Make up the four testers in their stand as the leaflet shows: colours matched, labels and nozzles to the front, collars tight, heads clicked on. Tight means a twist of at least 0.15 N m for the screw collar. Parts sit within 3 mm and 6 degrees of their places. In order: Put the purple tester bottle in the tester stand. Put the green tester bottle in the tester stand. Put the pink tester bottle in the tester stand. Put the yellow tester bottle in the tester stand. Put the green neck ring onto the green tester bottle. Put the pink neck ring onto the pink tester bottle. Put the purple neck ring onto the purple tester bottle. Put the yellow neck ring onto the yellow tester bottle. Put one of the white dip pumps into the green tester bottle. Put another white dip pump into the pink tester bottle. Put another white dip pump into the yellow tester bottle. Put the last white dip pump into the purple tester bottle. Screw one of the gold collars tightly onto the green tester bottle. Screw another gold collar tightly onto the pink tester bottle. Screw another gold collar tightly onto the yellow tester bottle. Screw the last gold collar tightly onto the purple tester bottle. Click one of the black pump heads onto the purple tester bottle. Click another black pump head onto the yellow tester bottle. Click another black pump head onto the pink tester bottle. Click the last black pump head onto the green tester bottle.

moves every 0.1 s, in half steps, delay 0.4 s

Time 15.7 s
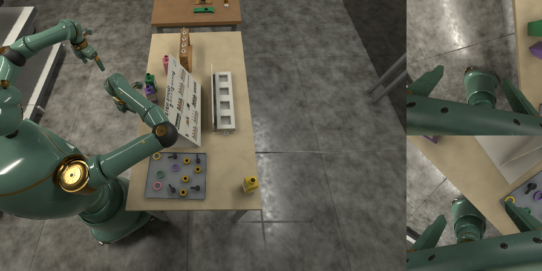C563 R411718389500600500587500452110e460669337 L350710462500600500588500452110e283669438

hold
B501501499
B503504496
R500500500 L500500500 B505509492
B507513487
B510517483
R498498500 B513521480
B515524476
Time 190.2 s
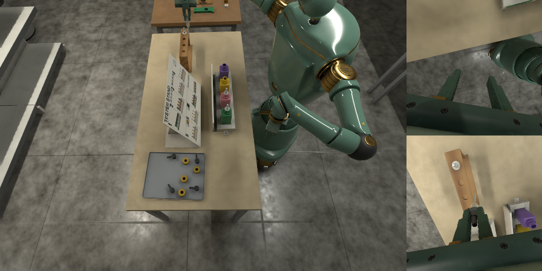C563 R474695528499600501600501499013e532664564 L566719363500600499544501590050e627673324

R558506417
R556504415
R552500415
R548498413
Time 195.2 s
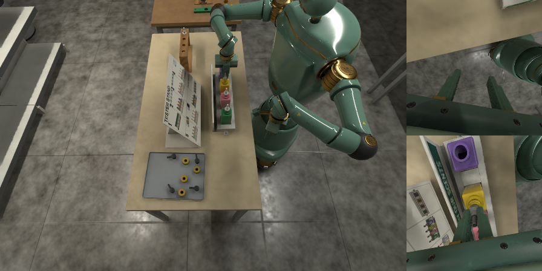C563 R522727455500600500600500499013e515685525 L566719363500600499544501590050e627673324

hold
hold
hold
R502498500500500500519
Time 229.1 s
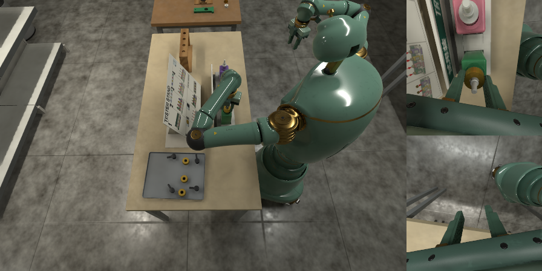C563 R616715495500600500540500408040e686677502 L523733405499600500594500466034e489688342

L502504500500512498506
L502504500500528498500e502518500
L502504498500552500500
L502504498500574500500
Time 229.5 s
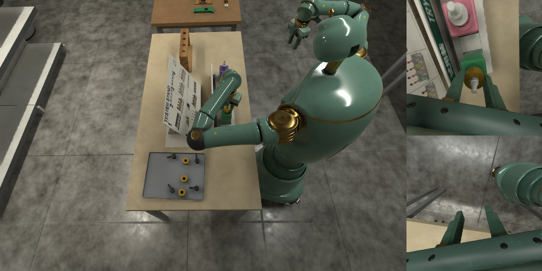C563 R616715495500600500540500408040e686677502 L523733405499600500590501457034e489689342

L502504500498588498500
L502504500498594500500e506530504
L502502500500596500500
L502502500500598500500
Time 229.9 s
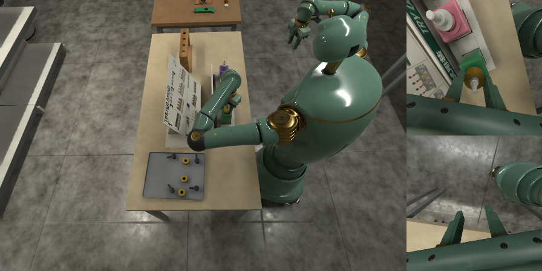C563 R616715495500600500540500408040e686677502 L523733405499600500574501433034e489691343

L500502500500596500500
L500502500500596500500
L500502498500596500500e502508500
L500502498500596500500
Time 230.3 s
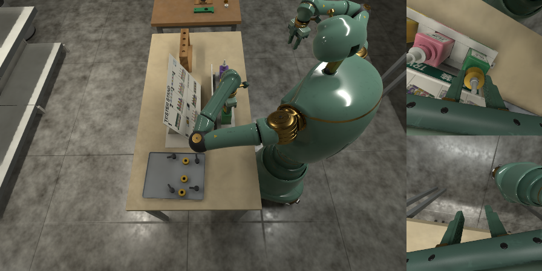C563 R616715495500600500540500408040e686677502 L523733405499600500512500401034e490696343

L500502498500596500500e500502500
L502500498500596500500e498494500
L502502498500598500500e500496500
L502502498500596500500
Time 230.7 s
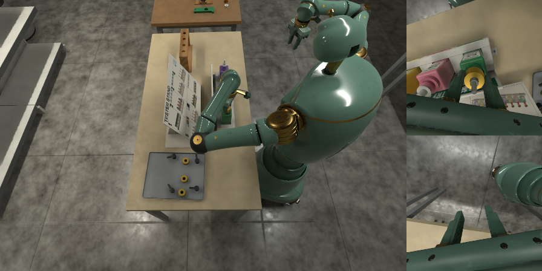C563 R616715495500600500540500408040e686677502 L522733405500600501443500418034e491700344

L502502500500590500500e502502502
L500502500500582500500
L500502500500560500500e500496498
L500502500500538500500
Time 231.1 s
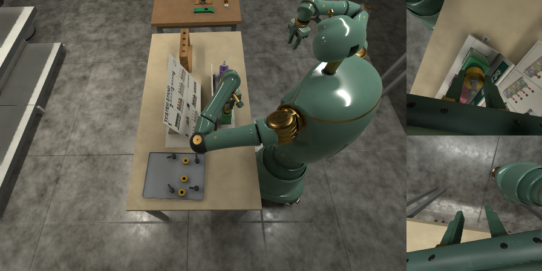C563 R616715495500600500540500408040e686677502 L523733405500600500402500478034e491700344

L500502500500518500500
hold
hold
L502502498500514500500
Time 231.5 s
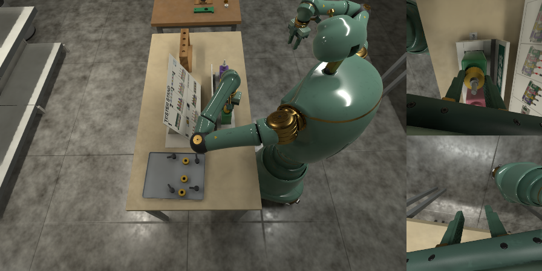C563 R616715495500600500540500408040e686677502 L523734405500600500405500531034e491700344

L500502498500532500500
L500502500500556500500e500504500
L500502500500578500500
L500502500500590500500
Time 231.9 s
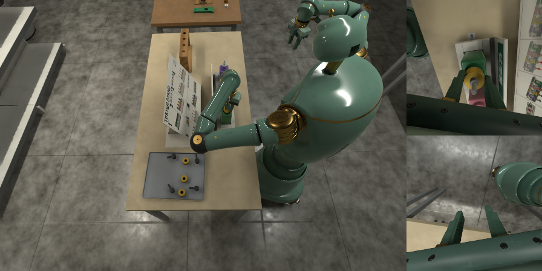C563 R616715495500600500540500408040e686677502 L522734405500600500407500537034e491700344

L500504500500588500500
L500502500502568500500
L500502500502542500500
L500502500500520500500
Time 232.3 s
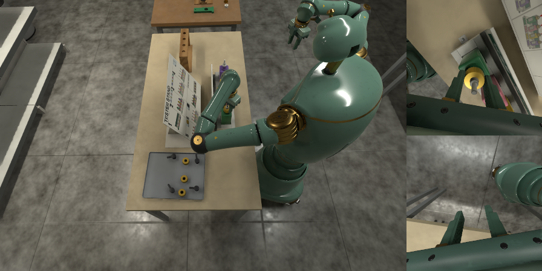C563 R616715495500600500540500408040e686677502 L523734405500600500435500576034e491701344

hold
hold
L500502500500500500514
L500502500500500500513
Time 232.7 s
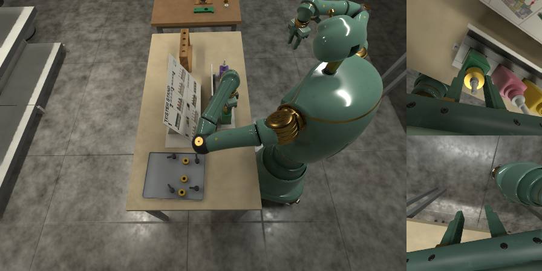C563 R616715495500600500540500408040e686677502 L523734405500600500474500597034e493705345

hold
L502500500
L502500500502496500500
L500498498502486500500
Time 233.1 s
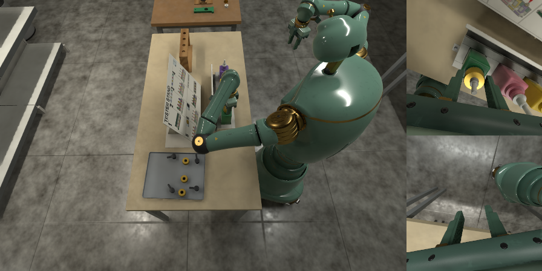C563 R616715495500600500540500408040e686677502 L523734406500600499476501597048e493705345

L500498498500470500500
L500500500500442500500
L500500500500418500500e494480498
L500498500500404500500
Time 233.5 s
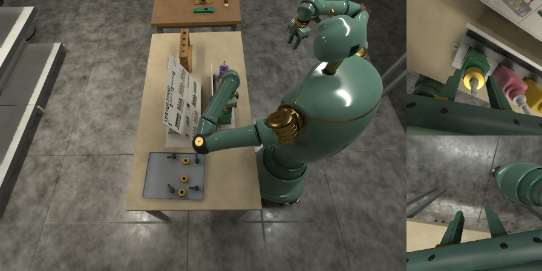C563 R616715495500600500540500408040e686677502 L523734406501600500473500596047e493705345

L500496498500398500500
L500498498500396500500
L500498500500398500500
L500498500500398500500e496478498
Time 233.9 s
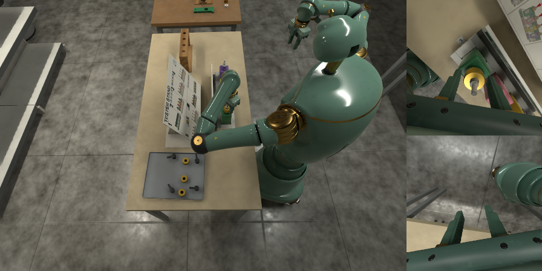C563 R616715495500600500540500408040e686677502 L523734406500600500431500572047e492702344

L500498500500398500500
L500500500500396500500
L500500498500398500500
L502498498500398500500
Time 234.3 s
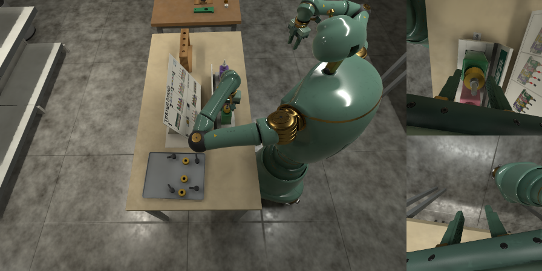C563 R616715495500600500540500408040e686677502 L522734405500600500400500501047e490695343

L502498498500398500500
L502498500500396500500
L502498500500396500500
L500498500500398500500
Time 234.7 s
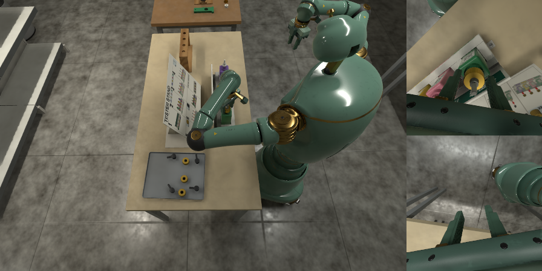C563 R616715495500600500540500408040e686677502 L522734405500600500429500430047e489690342

L500500498500398500500e498486500
L500500498500398500500
L500498498500398500500
L500496500500398500500
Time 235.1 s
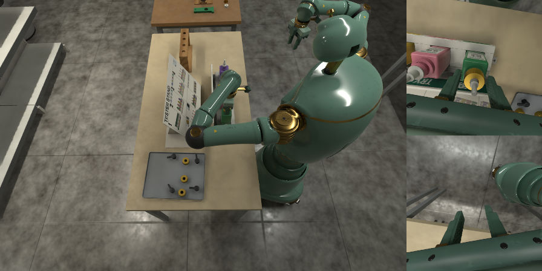C563 R616715495500600500540500408040e686677502 L523734405500600500501500400047e488684342

L502498500500396500500
L500500500500396500500
L500500500500398500500
L500498498500398500500
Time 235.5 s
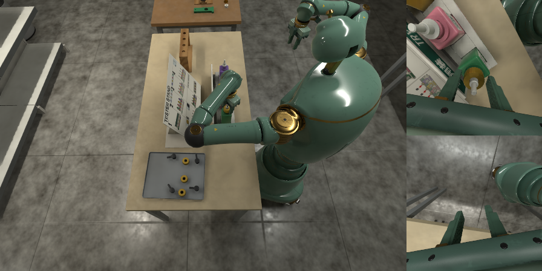C563 R616715495500600500540500408040e686677502 L523734405500600500571500430047e488680342

L500498498500398498500
L500500500500398498500
L500500500500396500500
L500500498500396500500
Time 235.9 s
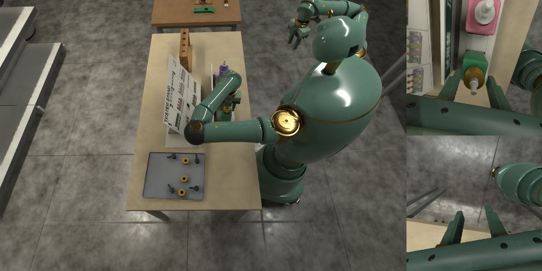C563 R616715495500600500540500408040e686677502 L523734405500600500600500501047e488675342

L500500498500398500500
L500498498500402500500
L502498500500410500500
L502498500500434500500
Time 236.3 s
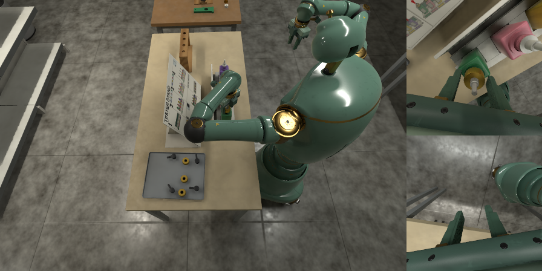C563 R616715495500600500540500408040e686677502 L523734405500600500569500572047e488671342

L500498500500458500500
L500498500500480500500
hold
hold
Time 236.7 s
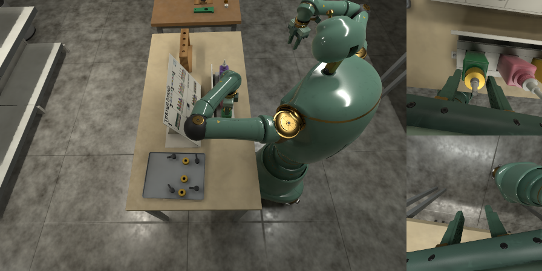C563 R616715495500600500540500408040e686677502 L523734405500600500506500600047e489666342

L500500498500500500497
hold
L500500500500500500497
hold
L502498500500500500497
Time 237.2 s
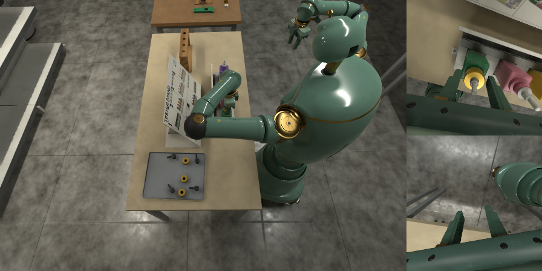C563 R616715495500600500540500408040e686677502 L523734405500600500492500600047e489665343

hold
L500500498500502500497
hold
L500500498500500500497
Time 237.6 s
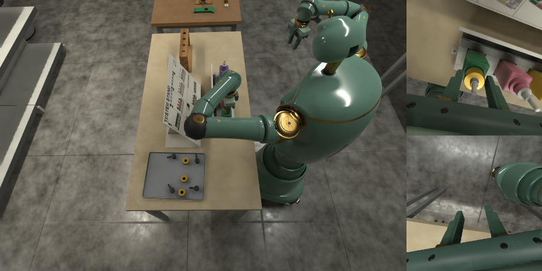C563 R616715495500600500540500408040e686677502 L522734405500600500492500600042e489665343

hold
hold
hold
L500500500500512500500
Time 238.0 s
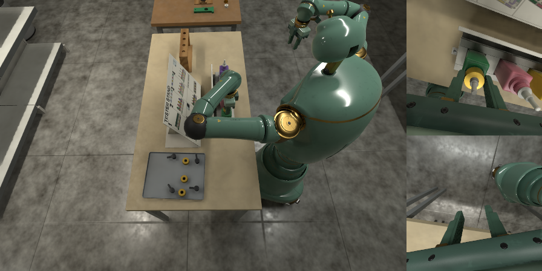C563 R616715495500600500540500408040e686677502 L523734405500600500493500600036e489665343

L500500500500530500500e498514498
L502500500500554500500
L502500500500576500500
L502500500500588500500
L500500500500594500500
L500500500500596500500
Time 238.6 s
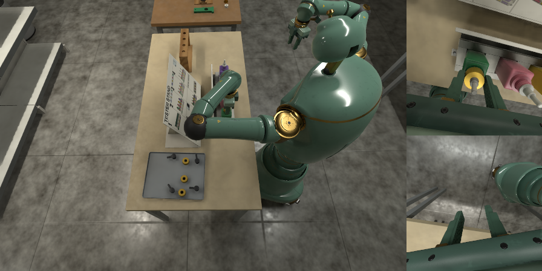C563 R616715495500600500540500408040e686677502 L523734405500600500503500600035e489667342

L502500500500598500500
L502500498500598500500
L500500498500596500500
L500500498500592498500
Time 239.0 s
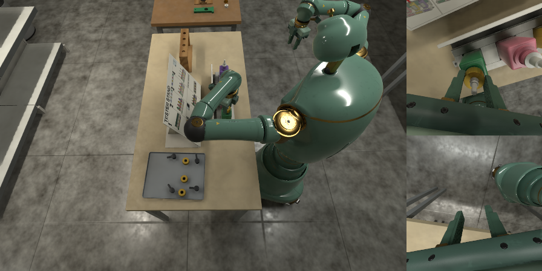C563 R616716495500600500540500408040e686677502 L523734405500600500563500578035e488670342

L502500498500584498500
L502500500500562500500
L502500500500538500500
L500500500500518500500
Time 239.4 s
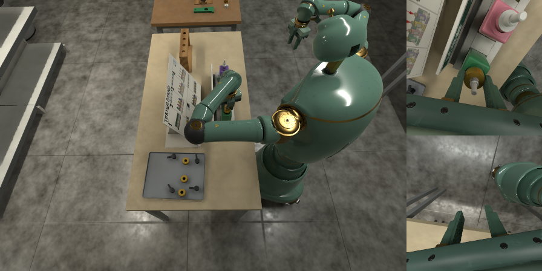C563 R616715495500600500540500408040e686677502 L523734405500600500599500515035e488674342

hold
hold
L500500500500512500500
L500500500500530500500
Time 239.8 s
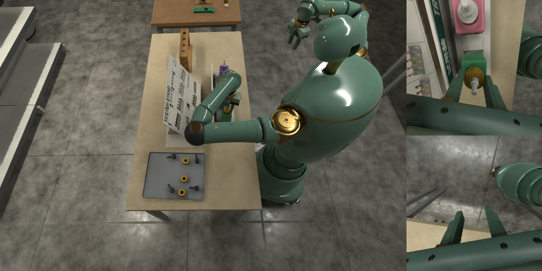C563 R616715495500600500540500408040e686677502 L523734405500600500594500467035e488677342

L500500500500554500500
L500500498500576500500
L502500498500590500500
L502500500500594500500
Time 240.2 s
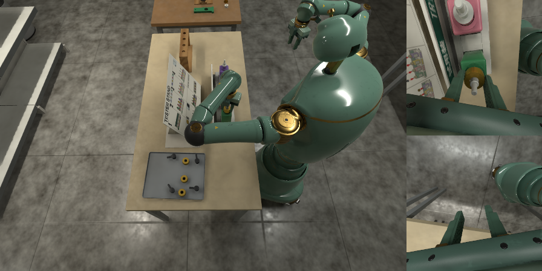C563 R616715495500600500540500408040e686677502 L523734405500600500592500461035e488677342

L502500500500596500500
L502500500500596500500
L502500498500598500500e502528500
L502500498500596500500
